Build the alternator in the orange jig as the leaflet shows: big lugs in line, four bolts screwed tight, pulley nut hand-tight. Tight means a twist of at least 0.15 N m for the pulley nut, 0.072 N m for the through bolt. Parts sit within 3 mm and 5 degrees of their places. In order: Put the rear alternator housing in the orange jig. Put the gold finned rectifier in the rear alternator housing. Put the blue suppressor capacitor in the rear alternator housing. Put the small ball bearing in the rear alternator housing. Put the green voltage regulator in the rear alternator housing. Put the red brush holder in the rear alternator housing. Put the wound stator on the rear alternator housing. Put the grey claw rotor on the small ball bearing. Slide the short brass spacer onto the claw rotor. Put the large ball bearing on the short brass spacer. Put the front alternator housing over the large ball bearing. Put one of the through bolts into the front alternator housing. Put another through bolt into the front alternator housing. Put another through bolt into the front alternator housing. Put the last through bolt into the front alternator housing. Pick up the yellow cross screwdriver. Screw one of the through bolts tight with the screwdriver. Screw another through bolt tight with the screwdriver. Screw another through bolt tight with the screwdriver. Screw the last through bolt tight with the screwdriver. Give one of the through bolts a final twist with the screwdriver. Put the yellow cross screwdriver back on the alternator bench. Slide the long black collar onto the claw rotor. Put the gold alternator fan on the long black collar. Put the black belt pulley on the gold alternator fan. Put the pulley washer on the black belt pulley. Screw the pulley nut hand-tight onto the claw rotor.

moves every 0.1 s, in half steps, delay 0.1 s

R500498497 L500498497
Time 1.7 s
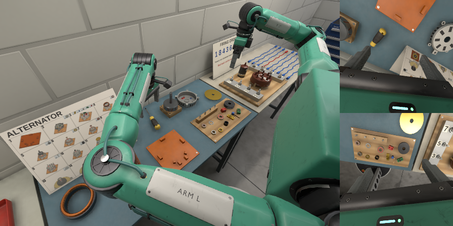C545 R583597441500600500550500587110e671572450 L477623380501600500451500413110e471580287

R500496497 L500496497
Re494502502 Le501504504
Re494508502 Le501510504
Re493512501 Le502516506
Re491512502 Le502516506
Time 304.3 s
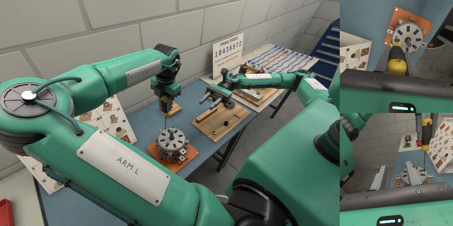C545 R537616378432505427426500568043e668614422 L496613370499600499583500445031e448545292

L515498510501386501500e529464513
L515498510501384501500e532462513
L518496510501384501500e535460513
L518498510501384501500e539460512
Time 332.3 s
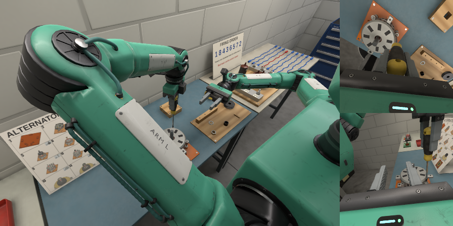C545 R537616378432505427426500568043e668614422 L505617378502600500522500598031e465528300

L500498497501432501500
L500498497500474500500
hold
hold
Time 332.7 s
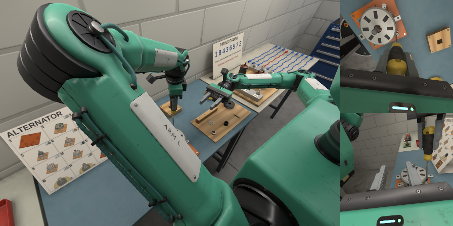C545 R537616378432505427426500568043e668614422 L505617378502600500491500600031e468525300

hold
hold
L500506497
L500512497501510501500
L500510497500550500500
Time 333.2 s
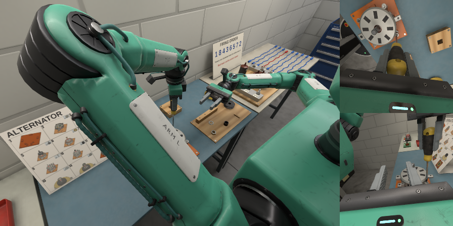C545 R538616378432505427426500568043e668614422 L505618378502600500492500600031e468525300

L500504497500592500500e467538506
L499504496500614497500
L497504497500620497500
L497504497500620497500e464548509
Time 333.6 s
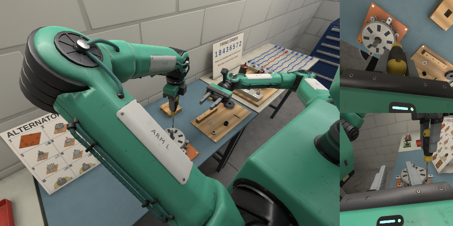C545 R538616378432505427426500568043e668614422 L505618377501600499555500583031e462531301

L499504496499618499500
L500504497499620499500
L500504497499620499500e474544511
L499504496500620497500
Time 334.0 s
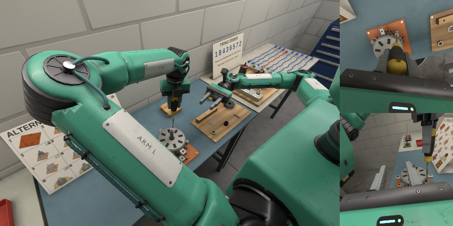C545 R538616378432505427426500568043e668614422 L505618378500600498599500511031e456540303

L499504496500620497500
L499504496499620499500e481542510
L499504499499620499500
L500504497499618499500e486536508
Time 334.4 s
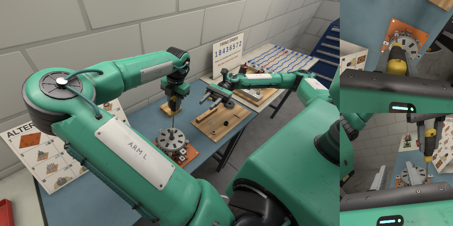C545 R537616378432505427426500568043e668614422 L504618377499600499572500430031e452548304

L500504497499618499500
L500504497499620499500
L499504496499620499500e489532505
L499504496499618499500
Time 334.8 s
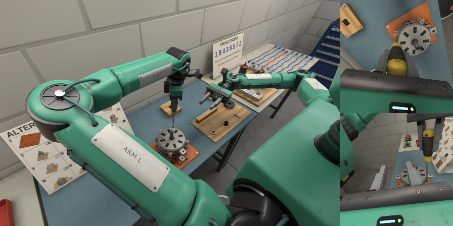C545 R537616378432505427426500568043e668614422 L504618378498600500482500402031e448556305

L500504497497618500500
L500504497497620500500e491532508
L500504497497620500500
L499504496499620499500
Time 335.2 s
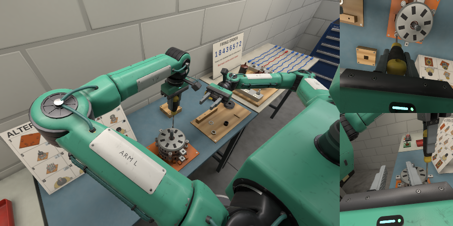C545 R538616378432505427426500568043e668614422 L504618378499600501413500451031e446562306

L499502496499610499500e493528504
L499496496500566500500
L500488497500512500500
L500488497500452500500
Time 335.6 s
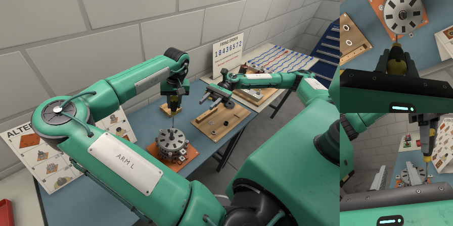C545 R537616378432505427426500568043e668614422 L504618378500600502400500498031e445565306

L500492497501406501500e508476500
L500498497501386501500e510472499
L500498497500382500500
L500498497500384500500e510474499
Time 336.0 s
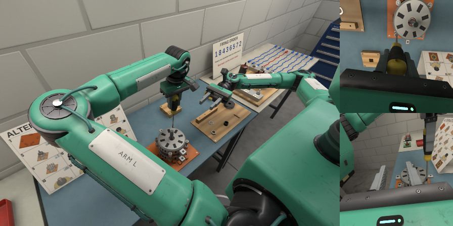C545 R537616378432505427426500568043e668614422 L504617378498600501423499436031e446561305

L499498496501384501500
L499498496501382501500
L502498496501384499500e511474497
L500496497503384500500
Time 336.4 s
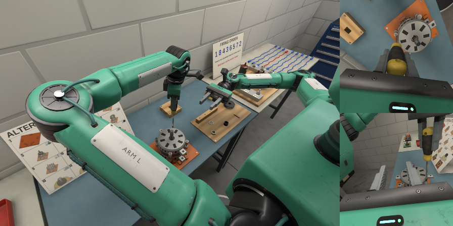C545 R537616378432505427426500568043e668614422 L504617377498600499499499400031e448555305

L500496497501382501500
L500498497501384501500e516470499
L500500497500382500500
L500498497501382501500e517466495
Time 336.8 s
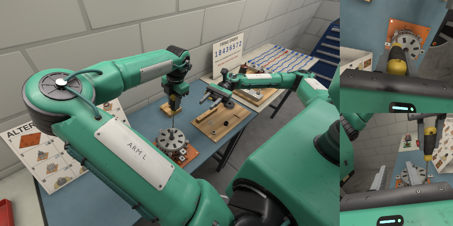C545 R537616378432505427426500568043e668614422 L504617377500600498582499443031e452547303

L500498497501384501500
L502498496501384501500e520466495
L500498497501382501500
L500496497501384501500e526462495
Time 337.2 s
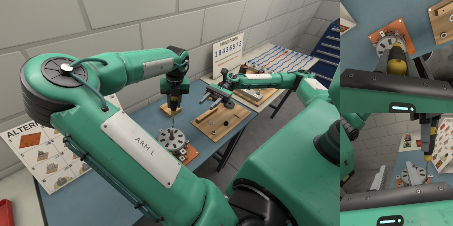C545 R537616378432505427426500568043e668614422 L504617377501600498596500526031e457539302

L500498497503384500500
L500498497503384500500
L500498497500384500500e535458499
L500498497500382500500
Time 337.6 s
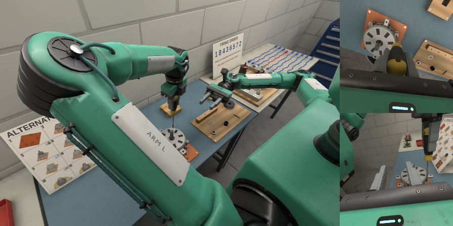C545 R537616378432505427426500568043e668614422 L505617377502600500552499585031e461533300

L500496497501390501500
L500498497501430501500
L500498497500476500500
hold
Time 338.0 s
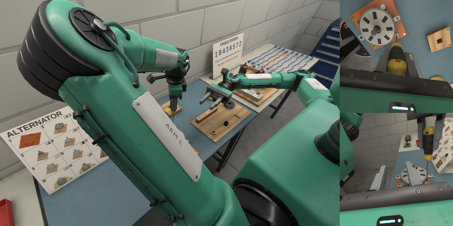C545 R538616378432505427426500568043e668614422 L505617378501600501492499600031e468524300

hold
hold
L502498496500500500500
L502500496
L500506497
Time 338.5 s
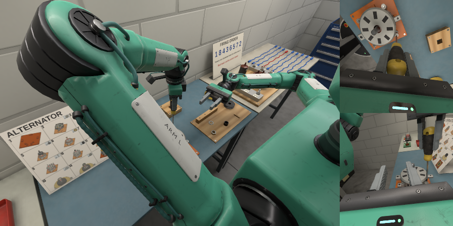C545 R537616378432505427426500568043e668614422 L505617378502600500491500600031e468524300

L500510497500506500500
L499508496499544499500
L499504496499586499500
L499504496499608499500e462546509
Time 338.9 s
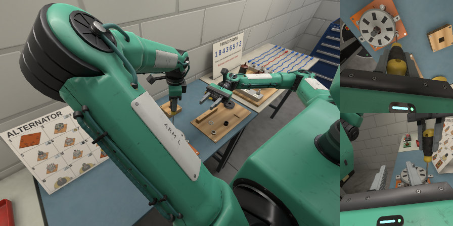C545 R538616378432505427426500568043e668614422 L505618378501600500504500600031e467526301

L499504496499612499500
L499504496499614499500
L499504496499612499500e470544509
L499504496499612499500
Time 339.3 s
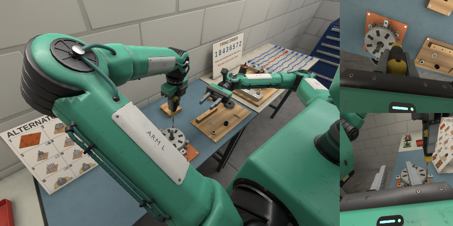C545 R538616378432505427426500568043e668614422 L505618377501600499575500566031e460535302

L499504496499612499500
L499504496499614499500e476542509
L497504497499612499500
L497504497499612499500
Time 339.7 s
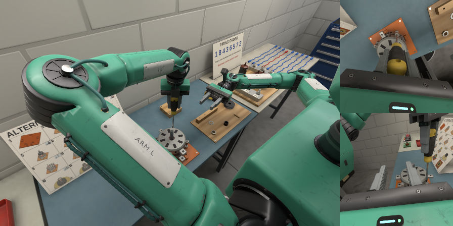C545 R538616378432505427426500568043e668614422 L505618377499600498600501490031e454543303

L497504497499614499500e483536508
L500504497499614499500
L500504497499614499500
L500504497499612499500e487534507
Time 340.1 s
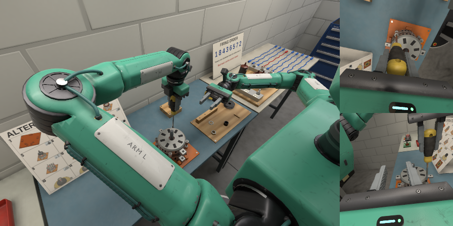C545 R537616378432505427426500568043e668614422 L504618377498600499560500420031e451550304

L500504497499612499500
L500504497499612499500
L500504497499612499500e487532504
L500502497499612499500
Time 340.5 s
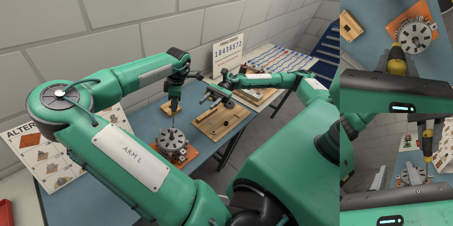C545 R537616378432505427426500568043e668614422 L504618378498600500473500404031e448557305

L500502497499614499500
L500502497499614499500e490532504
L500502497499612499500
L502502496500612500500e491528503
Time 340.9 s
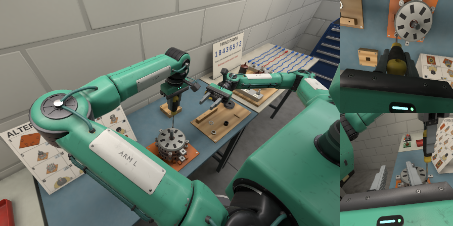C545 R537616378432505427426500568043e668614422 L504618378499600501416500446031e446562305

L502502496500614500500
L500502497499614499500e493528504
L500502497499606499500
L500502497499570499500
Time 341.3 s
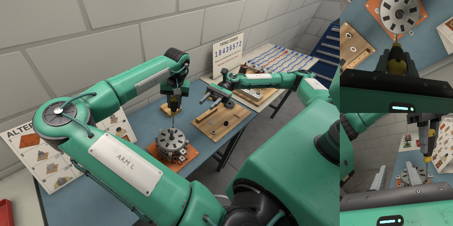C545 R537616378432505427426500568043e668614422 L504618378500600502403500523031e445567306

L500502497500530500500
hold
hold
L502478496500498500500
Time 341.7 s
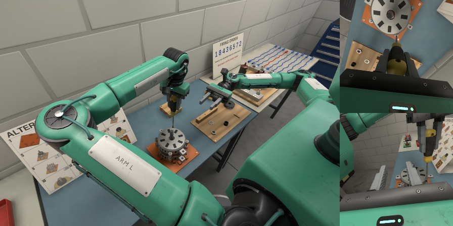C545 R537616378432505427426500568043e668614422 L504618378501600501414500550031e444569306

L502458496500486500500
L504460490500448500500e507466493
L510484485501410501500e506468492
L513496482501390501500e506468492
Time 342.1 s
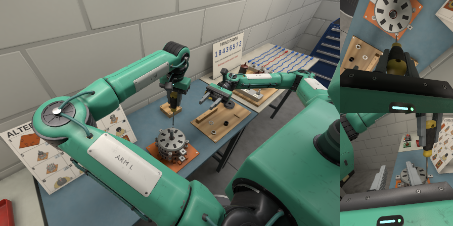C545 R537616378432505427426500568043e668614422 L505613377500600501403500526031e445563305

L512498483501388499500e507470493
L512498483501386499500e509470492
L512498480500386500500e510470493
L512498480500388500500e511470495
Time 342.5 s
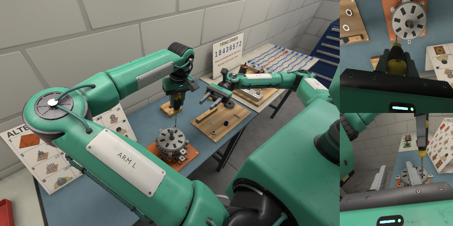C545 R537616378432505427426500568043e668614422 L508613373499600502416500446031e447556303

L512498480501388501500e511468495
L513498482501386501500e513466493
L513498482501386501500e514466492
L513498482501386499500e516466490
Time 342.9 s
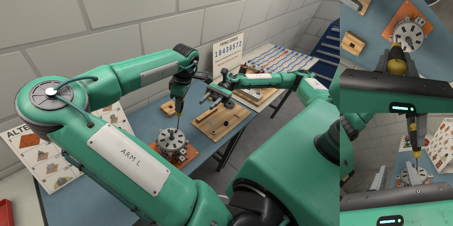C545 R537616378432505427426500568043e668614422 L510613370498600500484500401031e450548301

L513498482501388499500e517462489
L512496480501388501500e519462490
L512498480501386501500e521460491
L513498482501386501500e523460489
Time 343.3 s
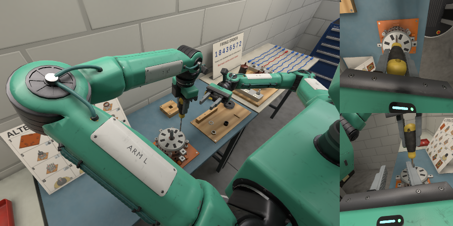C545 R537616378432505427426500568043e668614422 L513613367498600499554500416031e453542299

L513498482500386500500e526458489
L513496482500386500500e529456486
L513496482501388501500e530454485
L515498480501388501500e536454485
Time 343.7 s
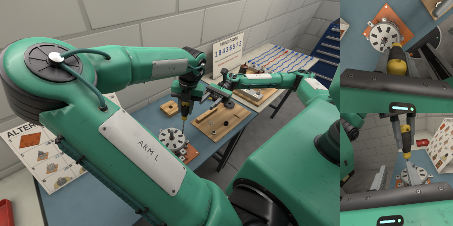C545 R537616378432505427426500568043e668614422 L516613364500600498599500485031e459532296

L513498482501388501500e540452484
L513498482501386501500e544452483
L513500482501388501500e550450485
L513508485501388501500e555450488
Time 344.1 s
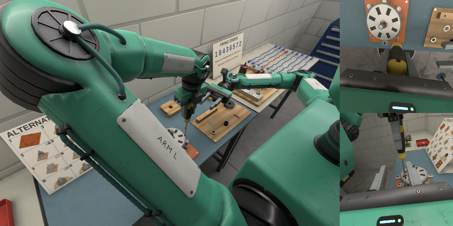C545 R537616378432505426426500568043e668614422 L519613360501600499571500571031e470519291

L513514485500394500500e558456494
L507512487500432500500
hold
L499498496501496499500
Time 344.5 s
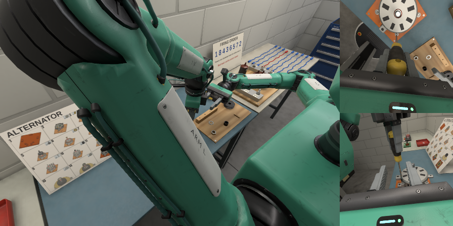C545 R538616378432505426426500568043e668614422 L521615358501600499518500598031e479512290

hold
L500498497
L500500497
L500508497e493508513
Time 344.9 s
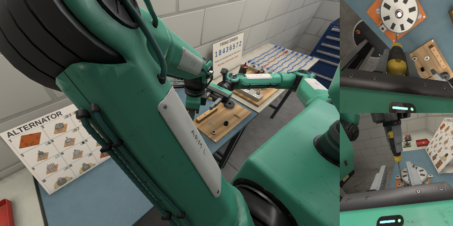C545 R537616378432505427426500568043e668614422 L521615358502600500517500599031e479512290

L500516497e486514517
L500516497e483518517
L500512497500506500500e480520514
L500506497500534500500e471528514
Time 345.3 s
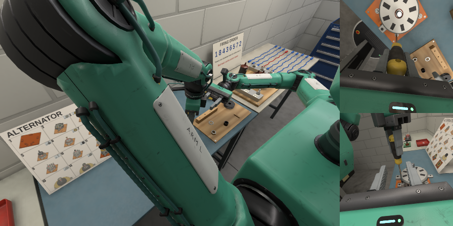C545 R537616378432505427426500568043e668614422 L521618358502600500517500599031e476514292

L499506496500564500500
L497506497499578499500
L497506497499580499500
L497508497499582499500
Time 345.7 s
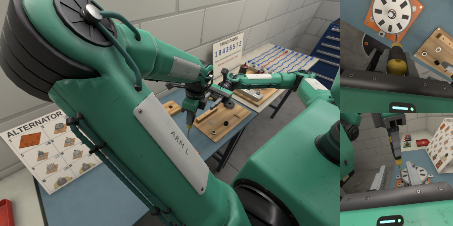C545 R538616378432505427426500568043e668614422 L521618358501600499553500585031e470520294

L499508496500582500500
L499508496500582500500
L499508496500582500500e471536511
L497508497499582499500e474534511
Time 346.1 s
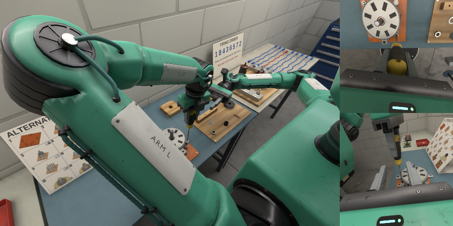C545 R538616378432505427426500568043e668614422 L521618358500600498591501540031e463528296

L497508497499584499500e473536512
L497506497499596499500e470540512
L499506496501608499500
L499506496501614499500
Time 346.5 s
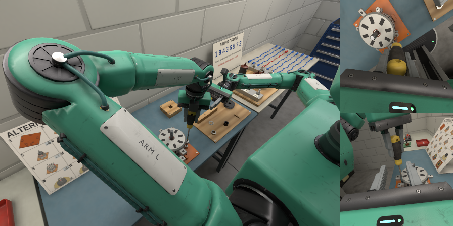C545 R538616378432505427426500568043e668614422 L521618358499600498595500468031e456537299

L497506497499618499500e474546514
L499506499499616499500
L499506499499616499500
L499506499500616500500e481542510
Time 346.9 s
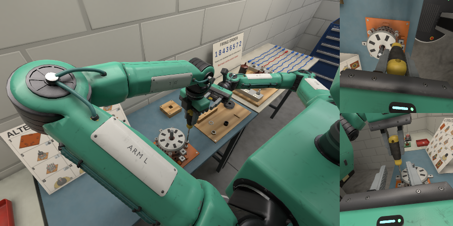C545 R537616378432505427426500568043e668614422 L521618358498600499548500413031e452544300

L499506499499610499500
L499506499500570500500
hold
hold
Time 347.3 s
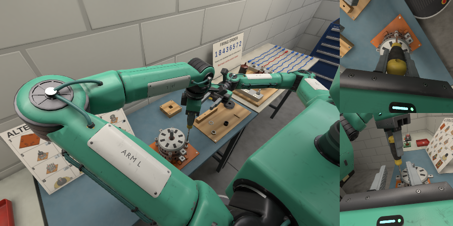C545 R537616378432505427426500568043e668614422 L521618358498600500481500402031e449551302

L500506497500504500500
hold
hold
L500494497500498500500
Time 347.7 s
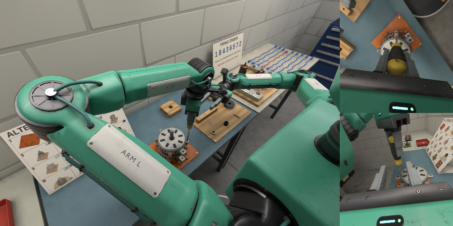C545 R537616378432505427426500568043e668614422 L521618358498600500479500402031e449551302

R497498494 L499482496501486499500
R488498481 L499474496501450499500e507474487
R474500467 L499474496501414501500e517458486
R461502454 L500478497501396501500e521454488
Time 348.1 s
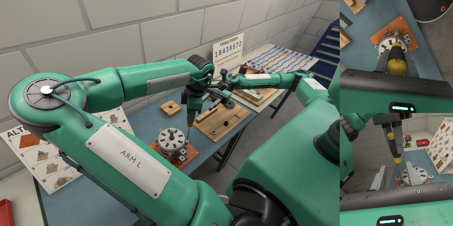C545 R535616375432505426426500568043e665615423 L520614358499600500513500401031e451546299

R457504452 L500478497500394500500e522456485
R465500461 L500478497500396500500e522456485
R478500471 L499478496501402501500e522460485
R490500484 L502486496501438501500e513476490
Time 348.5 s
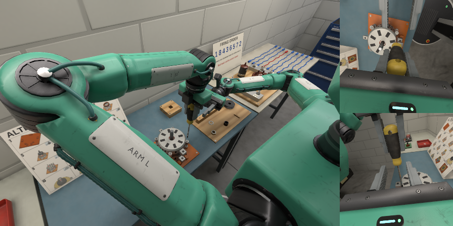C545 R528617367433506426426500568043e657616426 L520611358499600499572500431031e454538297

Le504492496
L500498497500496500500
L499498499
R497498494
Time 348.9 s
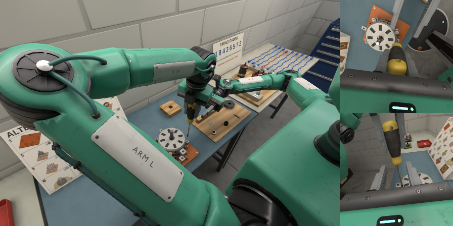C545 R527617366432506427426500568043e656616426 L521610358499600499584500446031e456535295

R488500484
R475504471
R468506464
R467504463
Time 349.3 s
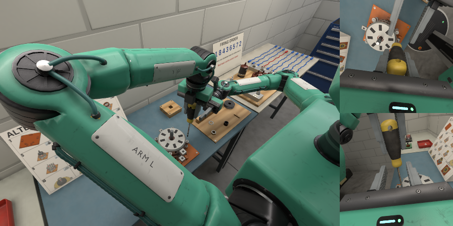C545 R523618363433506426426500568043e652616427 L521610358499600499584500446031e456535295

R474500470
R482500476
R492498486
hold
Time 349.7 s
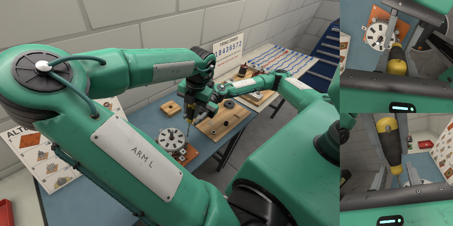C545 R518618357432506426426500568043e643617428 L520610357499600499584500446031e456535295

hold
R501500499500502500460
R500500497500500500460
R500498497500500500466
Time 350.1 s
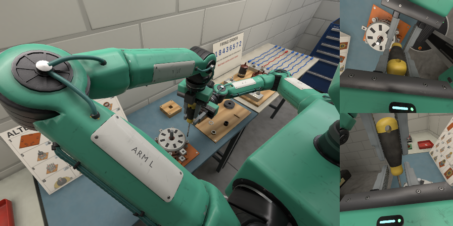C545 R518618357432506427427500568027e644617428 L521610357499600499584500446031e456535295

hold
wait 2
L501500499500500500515
hold
hold
